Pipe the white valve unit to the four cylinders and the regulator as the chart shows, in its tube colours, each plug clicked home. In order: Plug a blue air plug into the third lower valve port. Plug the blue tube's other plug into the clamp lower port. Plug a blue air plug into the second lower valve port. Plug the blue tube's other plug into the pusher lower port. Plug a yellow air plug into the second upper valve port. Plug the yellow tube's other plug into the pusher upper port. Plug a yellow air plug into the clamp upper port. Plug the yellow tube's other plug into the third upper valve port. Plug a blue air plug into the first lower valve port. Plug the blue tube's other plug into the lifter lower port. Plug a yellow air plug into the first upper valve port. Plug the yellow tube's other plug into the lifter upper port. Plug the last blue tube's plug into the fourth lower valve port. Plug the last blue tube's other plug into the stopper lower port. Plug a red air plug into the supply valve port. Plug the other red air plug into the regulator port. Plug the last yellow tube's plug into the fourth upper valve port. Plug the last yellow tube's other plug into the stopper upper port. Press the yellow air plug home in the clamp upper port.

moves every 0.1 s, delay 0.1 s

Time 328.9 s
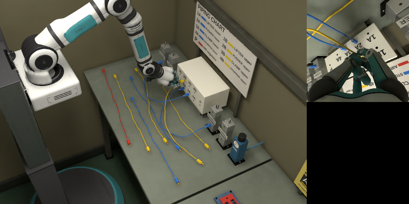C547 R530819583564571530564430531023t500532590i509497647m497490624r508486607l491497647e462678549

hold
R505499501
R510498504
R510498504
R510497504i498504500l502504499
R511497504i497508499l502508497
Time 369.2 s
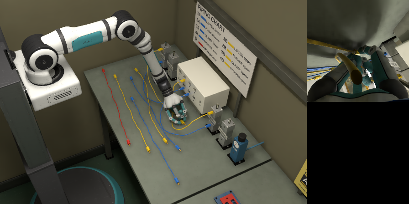C547 R536846539545570444544428446024t500532590i515495646m497489624r508486607l484495647e468710553

Ri488504495l512504495
Ri487504494l513504494
Ri485504490l515505490
Ri484503490l516503490
Ri484502490
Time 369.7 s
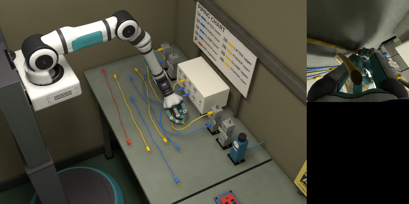C547 R536846539545570444544428446023t500532590i510499645m497489624r508486607l490499645e468710553

Ri484501490l515501490
hold
Rl515501491
hold
hold
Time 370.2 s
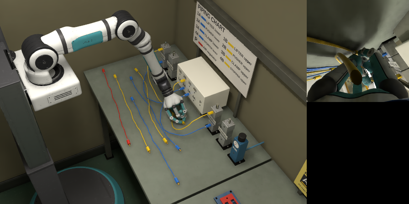C547 R536846539545570444544428446024t500532591i510499645m497489624r508486607l490499645e468710553

R499498498
R493492496
R485484493500499499500
R477475491500495500500
R472469490500491500500
R472470492501486501500
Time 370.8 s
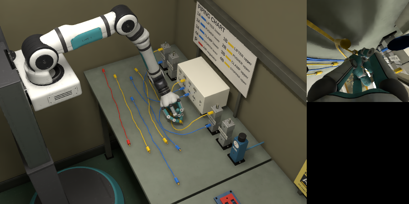C547 R530840537547570446546428448024t500532590i510499645m497489624r508486607l490499645e467701553

R474474495501482501500
R476476498500481501500
R477477500500481501500
R478477504501481501500
R479477506501481501500
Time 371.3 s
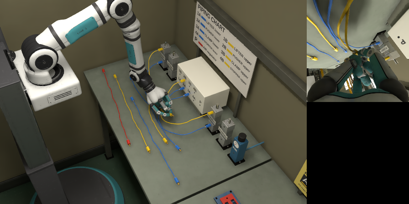C547 R517826536561571464561429464023t500532590i510499645m497489624r508486607l490499645e463681550

R482478510500480501500
R485479514500480502500
R491480519501481502500
R497482522501481501500
R505486523500480501500
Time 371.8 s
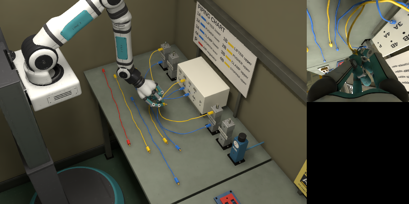C547 R509814544567573488572431487024t500532590i510499645m497489624r508486607l490499645e457668547

R513489522500480501500
R519491520500481501500
R522494519500481502500
R525496518501480502500
R527497517501480501500
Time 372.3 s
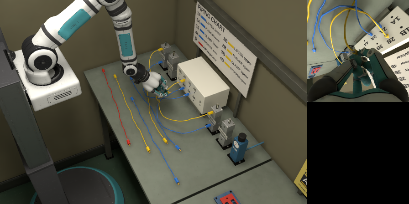C547 R516809557566574511573433514023t500532589i510499645m497489624r508486607l490499645e456663541

R532499517500483501500
R536500518500487501500
R533500516500492501500
R525499513
R513499507
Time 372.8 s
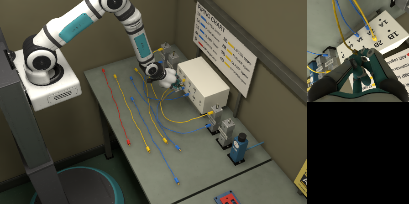C547 R532809567559576528568435533024t500532590i510499645m497489624r508486607l490499645e461667537

R504499502
hold
hold
R501506502500500502500
R502513505499499503500
